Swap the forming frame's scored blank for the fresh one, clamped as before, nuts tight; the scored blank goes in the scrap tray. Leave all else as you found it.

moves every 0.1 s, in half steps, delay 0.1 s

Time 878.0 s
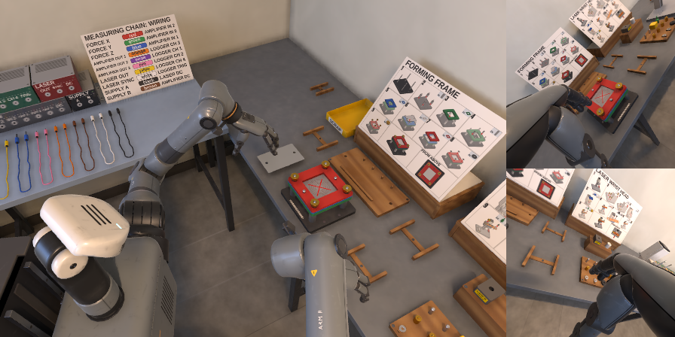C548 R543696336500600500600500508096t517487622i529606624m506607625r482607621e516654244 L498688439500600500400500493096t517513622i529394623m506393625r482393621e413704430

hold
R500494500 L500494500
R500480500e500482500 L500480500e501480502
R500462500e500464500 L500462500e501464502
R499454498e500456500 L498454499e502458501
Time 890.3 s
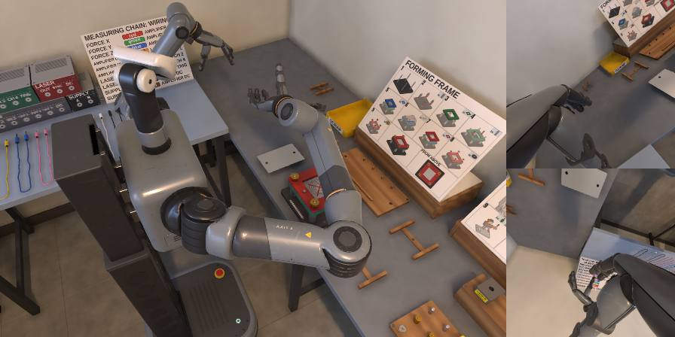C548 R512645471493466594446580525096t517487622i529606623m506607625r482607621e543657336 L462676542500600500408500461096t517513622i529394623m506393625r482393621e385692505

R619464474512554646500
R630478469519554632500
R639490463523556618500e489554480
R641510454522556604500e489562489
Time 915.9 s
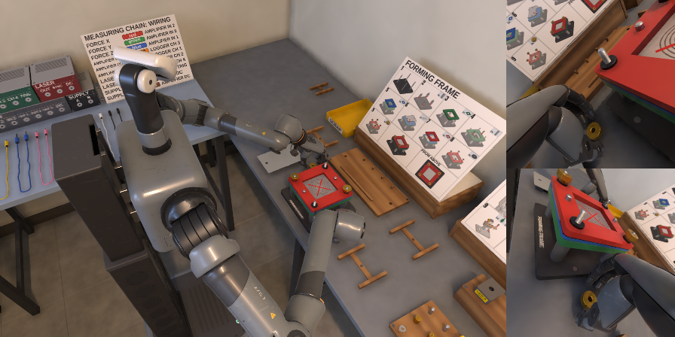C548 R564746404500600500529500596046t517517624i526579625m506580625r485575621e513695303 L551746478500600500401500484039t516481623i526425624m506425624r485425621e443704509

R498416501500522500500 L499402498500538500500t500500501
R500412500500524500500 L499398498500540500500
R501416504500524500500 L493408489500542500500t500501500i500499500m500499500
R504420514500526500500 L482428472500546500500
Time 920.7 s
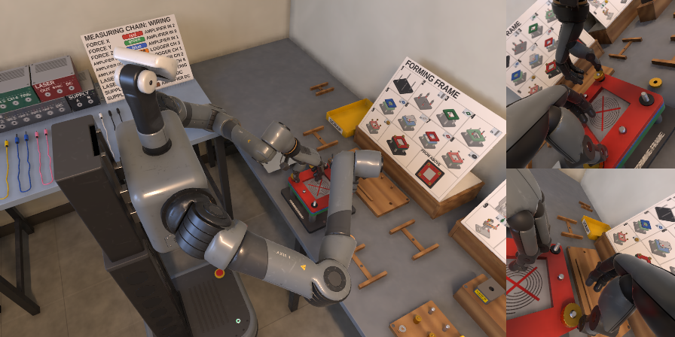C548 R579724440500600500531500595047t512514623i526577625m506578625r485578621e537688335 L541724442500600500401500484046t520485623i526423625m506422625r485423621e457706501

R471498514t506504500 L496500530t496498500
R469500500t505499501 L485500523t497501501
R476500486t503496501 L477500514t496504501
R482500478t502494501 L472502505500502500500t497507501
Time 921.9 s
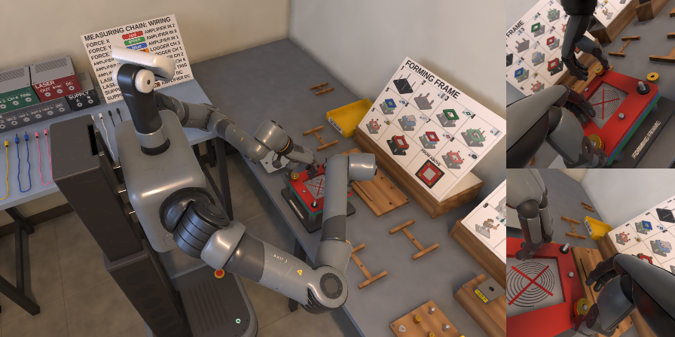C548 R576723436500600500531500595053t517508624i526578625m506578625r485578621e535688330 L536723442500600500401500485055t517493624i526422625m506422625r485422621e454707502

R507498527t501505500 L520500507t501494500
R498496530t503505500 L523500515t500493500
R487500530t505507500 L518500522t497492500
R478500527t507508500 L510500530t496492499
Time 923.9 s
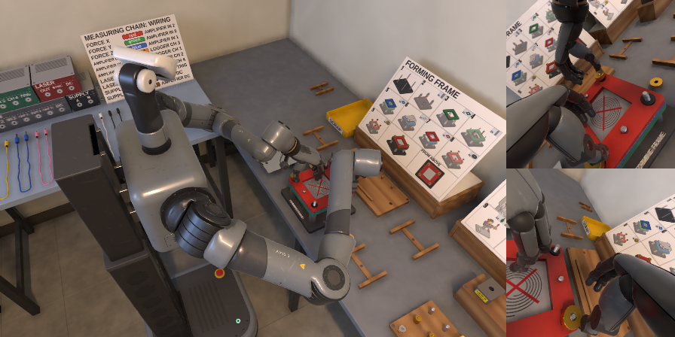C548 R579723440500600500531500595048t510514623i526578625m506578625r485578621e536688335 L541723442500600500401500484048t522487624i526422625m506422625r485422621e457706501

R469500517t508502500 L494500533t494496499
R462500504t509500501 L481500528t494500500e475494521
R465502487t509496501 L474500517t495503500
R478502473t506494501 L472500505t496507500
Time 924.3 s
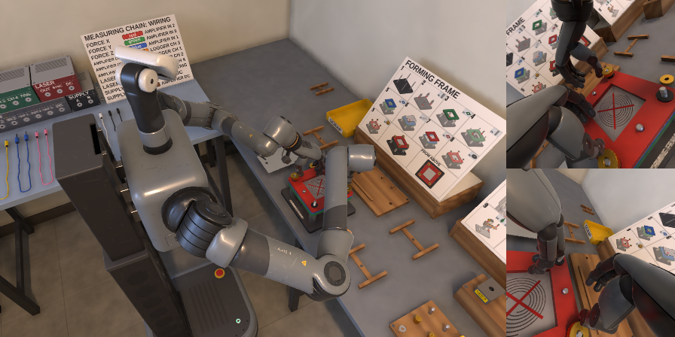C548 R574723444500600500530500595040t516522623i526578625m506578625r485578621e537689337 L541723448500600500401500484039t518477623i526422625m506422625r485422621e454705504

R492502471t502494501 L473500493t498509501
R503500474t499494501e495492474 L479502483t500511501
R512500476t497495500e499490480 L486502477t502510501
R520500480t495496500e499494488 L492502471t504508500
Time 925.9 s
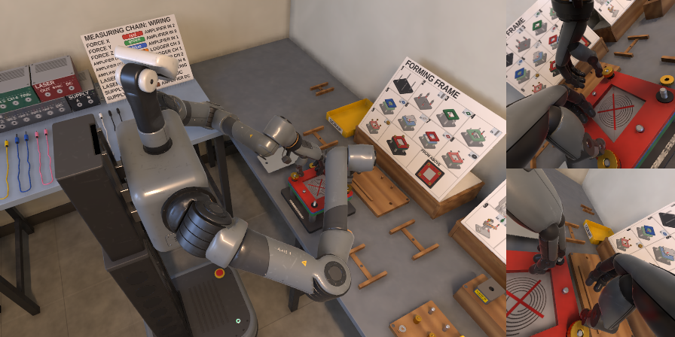C548 R574723444500600500530500595038t514523622i526578625m506578625r485578621e537688336 L541723448500600500401500484039t519477623i526422625m506422625r485422621e454705504

R490500472t503493501 L473502493t497509501
R503500472t500492501 L479502483t499510501
R512500476t498493501 L485500475t502510501
R519502478t495493500 L490500472t504508501
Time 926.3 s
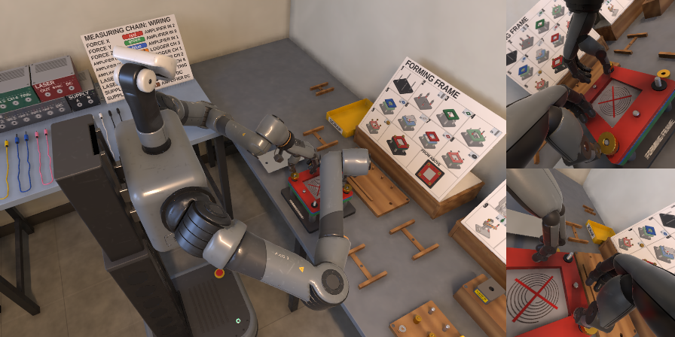C548 R571723439500600500530500595042t523519624i526578625m506578625r485578621e535688332 L536723449500600500401500484044t512482623i526422625m506422625r485422621e451706505

R519500485 L498500478t506504501
Rt493496500 Lt507500500
Rt492501500 L503502495t506497500
Rt493503500 Lt505494500
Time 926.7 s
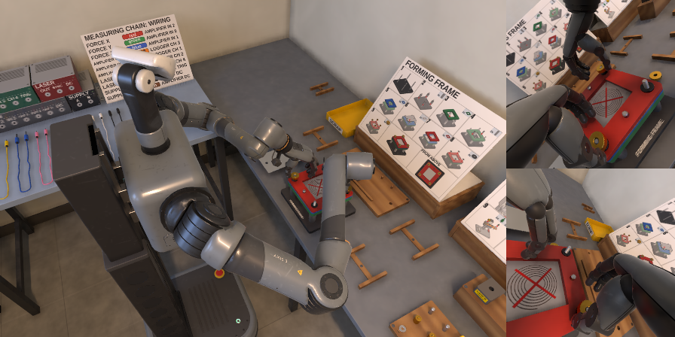C548 R573723436500600500531500595051t520510624i526578625m506578625r485578621e535688330 L535723445500600500401500484054t514493624i526422625m506422625r485422621e452706503

Rt495505499 L500500500t504492500
R501500504t497506499 L500500500t503490500
Rt499507499 Lt503490500
Rt500508500 Lt503489500
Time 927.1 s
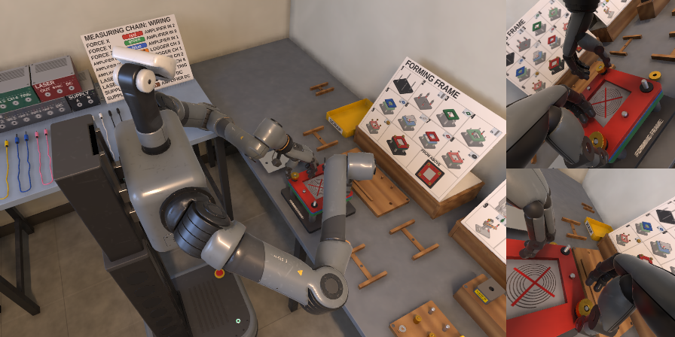C548 R574723436500600500531500595051t514510623i526578625m506578625r485578621e535688330 L535723445500600500401500484053t517492623i526422625m506422625r485422621e452706503

R507498502t501509500 L505500497t502488500
R518498504t501510500 L511500487t502487500
R525500508t501511500 L518500483t501486499e523496492
R524500514t501512499 L524500487t501486499
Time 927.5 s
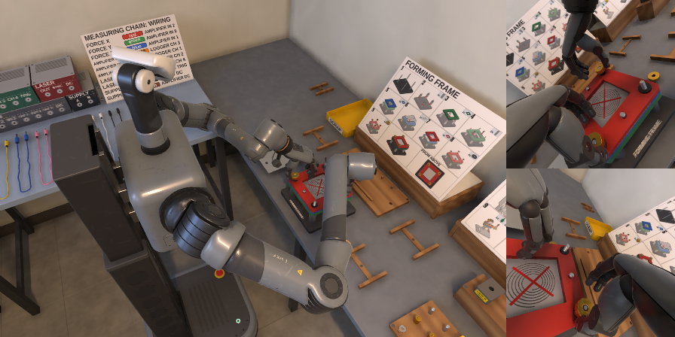C548 R575723436500600500531500595051t515510624i526578625m506578625r485578621e535688330 L535723443500600500401500484052t518490624i526422625m506422625r485422621e453707503

R516500523t502512499 L527500499t500487499
R506500531t504511499 L526500512t498490499
R493498535 L522500521
R481498528t505506500 L513500525t497500500
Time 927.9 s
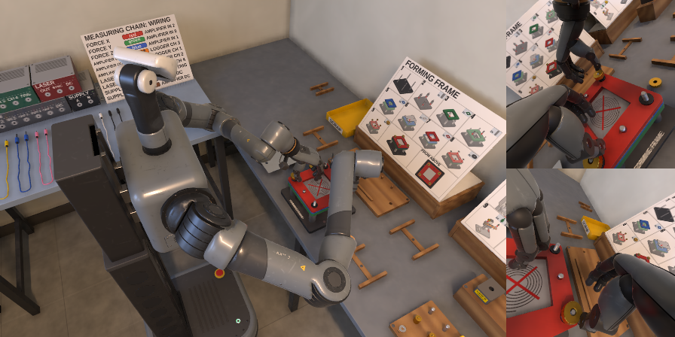C548 R579723439500600500531500595043t514518623i526578625m506578625r485578621e537687334 L541723442500600500401500484038t520477623i526422625m506422625r485422621e457705501

R474500517t505502500 L500498525t498505500
R471500506t503498501 L489498522t499508501
R473500493t501496501 L482498517t500508501
R478500481t499493501 L475502509t499509501
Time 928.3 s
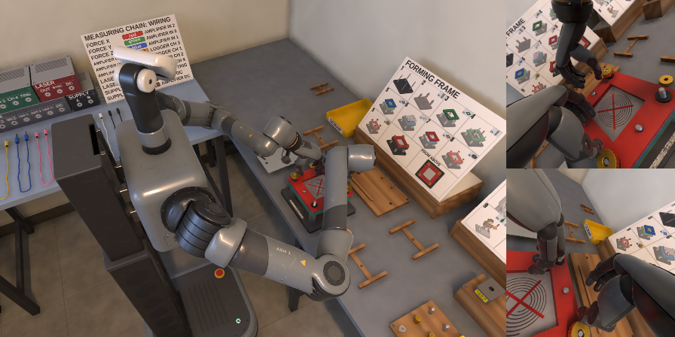C548 R574723444500600500530500595038t519523623i526578625m506578625r485578621e537688337 L542723448500600500401500484039t517477623i526422625m506422625r485422621e455705503

R485500475t498491501 L471502500t499511501
R495500472t497490500 L472502489t499513501
R507500473t496489500 L480502479t501514501
R520502474t495489500 L490502470t503511500
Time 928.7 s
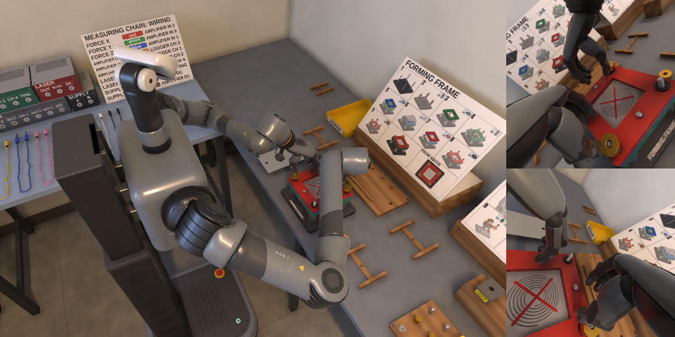C548 R571723440500600500530500595040t520521623i526578625m506578625r485578621e535689332 L537723450500600500401500484042t514481623i526422625m506422625r485422621e451705505

R529500478t493491500 L499500465t505506500
R536500486t491494500 L508500467t505501500
R533500501t492500499 L517502479500500500500t503497500
R523500515t497503500 L520502489t502495500
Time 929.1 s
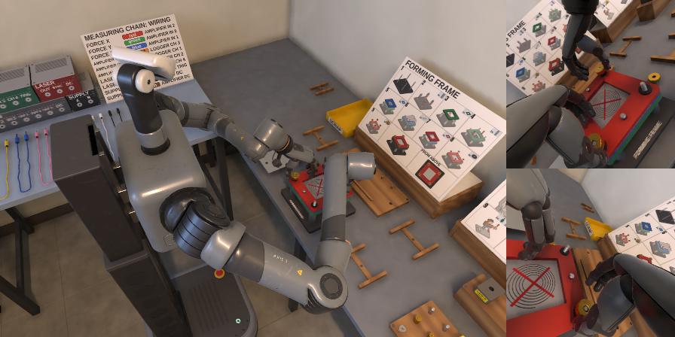C548 R575723436500600500531500595052t516509624i526578625m506578625r485578621e535688330 L536723443500600500401500484055t517493624i526422625m506422625r485422621e454706502

R511500524t502505500 L519500501t500494500
R503500528t504505500 L522498511t499493500
R493498529t505507500 L520498520t497493500
R483498529t506508500 L514500527t496495500
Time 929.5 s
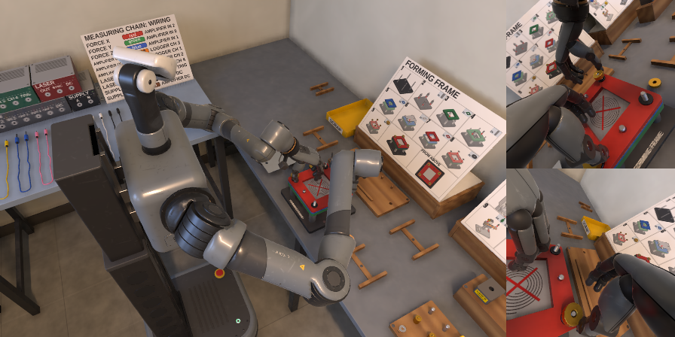C548 R579723439500600500531500595052t512509623i526578625m506578625r485578621e536688335 L540723442500600500401500484049t520488624i526422625m506422625r485422621e457706501

R471498524t508508501 L501502533e486490518
R462500514t510508501e498500494 L487500528t497500500
R462502496t510502501 L477498521t497503500
R475500478t505498500 L471500508t498505500
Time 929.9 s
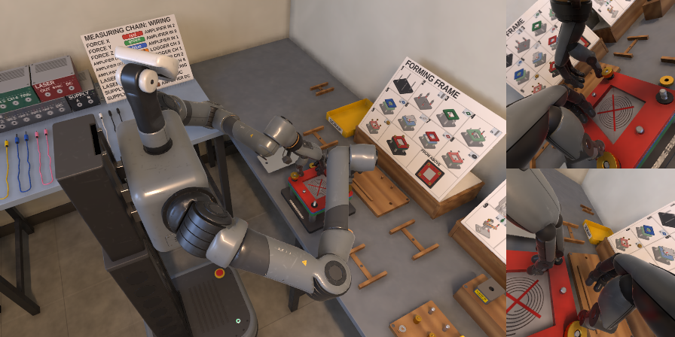C548 R575723444500600500530500595041t517520623i526578625m506578625r485578621e537688337 L542723448500600500401500484040t517479623i526422625m506422625r485422621e455704504

R486500473t499496500 L474500497t500506500
R499500473t496496500 L478500489t501506500
R508500477t495496500 L485502481t503505500
R517500479t494497500 L491500473
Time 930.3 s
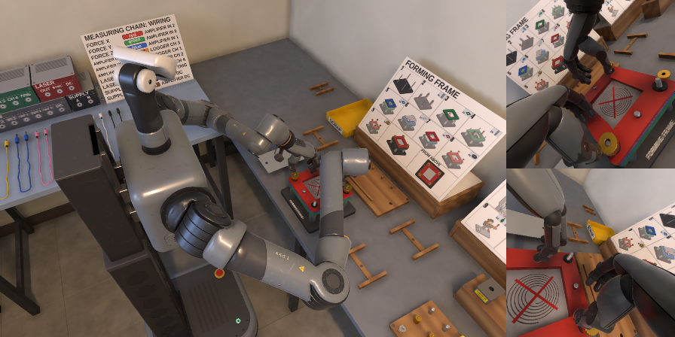C548 R571723440500600500530500595043t521518624i526578625m506578625r485578621e536688332 L536723449500600500401500484046t513485623i526422625m506422625r485422621e450705505

R528500482t493498500 L500500469t505499501
R533500491t493502499 L511500470t506496501
R530500504t496505499 L517500479t504493501
R521500517t499506500 L520500490t502492500
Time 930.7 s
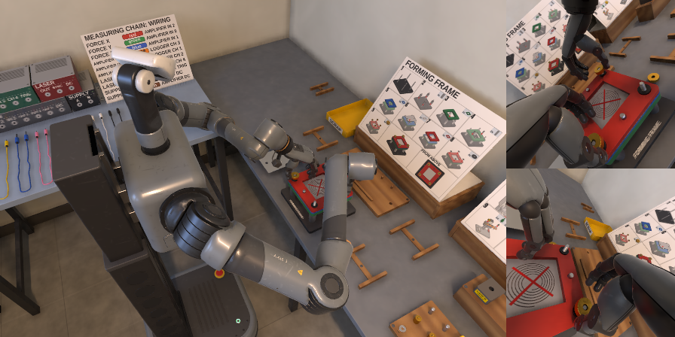C548 R575723435500600500531500595050t515511624i526578625m506578625r485578621e535687330 L536723443500600500401500485053t517491624i526422625m506422625r485422621e454706503

R511500524 L521500503t500493500
R503498528t502504500 L522500511t498494499
R493500527t504503500 L520500520
R482500526 L514500527t496498500
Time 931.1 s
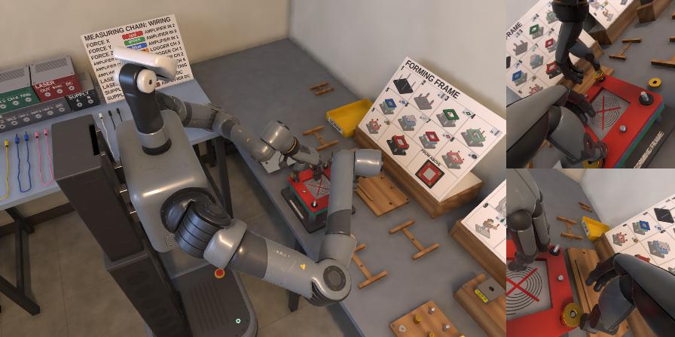C548 R579723440500600500531500595045t512516623i526578625m506578625r485578621e537687335 L540723442500600500401500484044t521483624i526422625m506422625r485422621e457706501

R474500519t505501500 L501498529t496501500
R467500507t506498501 L488498526t496503500
R467500492t505496501 L479498520t498505500
R472500481t502495501 L475500513t499506500
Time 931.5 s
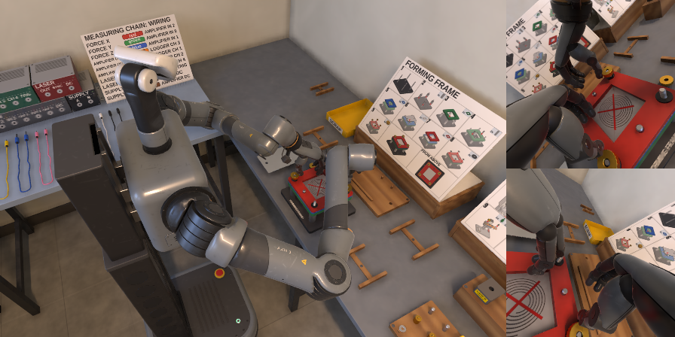C548 R574722444500600500530500595041t517520623i526578625m506578625r485578621e537688337 L541723448500600500401500484041t516479623i526422625m506422625r485422621e455705503

R482500472 L469500502t500507500
R493500465t499497500 L466500490t501506501
R500500461t498505500i500495500m500495500r500495500 L467500478t502496501i500505500m500506500r500505500
R507504457 L467504463e500506494
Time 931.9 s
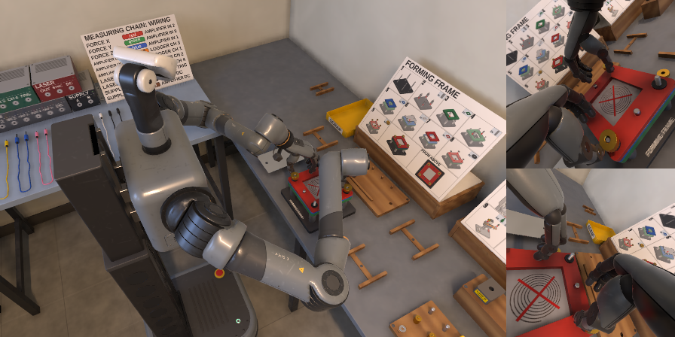C548 R570722439500600500531500595046t519515624i526578625m506578625r485578621e535688331 L535723449500600500401500484047t515486623i526422625m506422625r485422621e449705505

R509504464500498500500t499510500i499490500m500491500r501490500 L476504465500498500500t501489500i499509500m500510500r501510500
R506502484500494500500t499509500i499492500m500492500r501491500 L489502482500492500500t501488500i499511500m500506500r501511500
R502502499501490502500t500505499i500497500m500499500 L497500497500490500500t500493500i500505500m500506500r501506500
R501500502500488500500t500509497i500496498m500498499r500495500 L501500502501490502500t500495500i500505500m500505500r500505500
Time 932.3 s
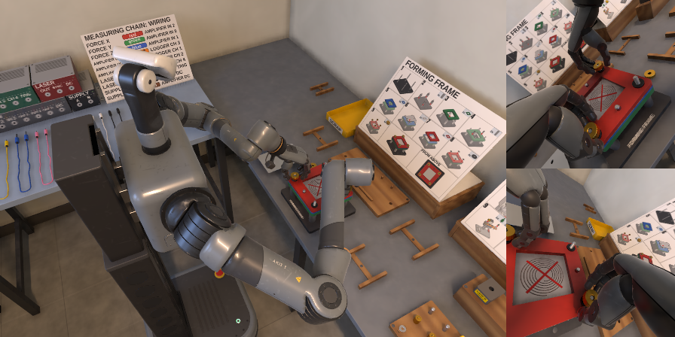C548 R572723431500600500529500596027t517525624i525568625m506569625r486568621e533687325 L530723443501600500402501482027t517475624i525432625m506432625r486432621e450707504

R500500500500490500500t501515496i499491498m500495499 L501500502500490500500t500498499i500502500m500502499r500505500
R500498500500492500500t501512497i499493498r500496500 L500500500500490500500t501492497i500505498m500502498
R500496500500492500500m500495499 L500500500500492500500t501486496i499507498m500504498
R501496502500494500500m500494498 L500498500500494500500t501486496
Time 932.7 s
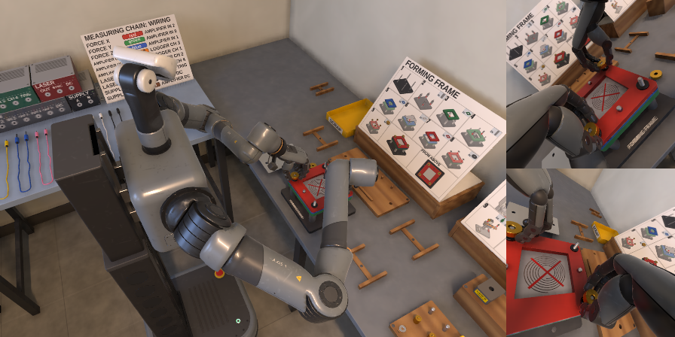C548 R572723431500600500521500598020t517530623i525565624m506568625r486563621e533687325 L530723443500600500403500474021t517472624i525436624m506433625r486439621e451708502

R501496502500496500500i500495499 L500496500500496500500t500491498i500505499r500501500
R500494500500496500500t501511497 L501494502
R500494500t501513497i500494499 L501494502500498500500t501492498
hold
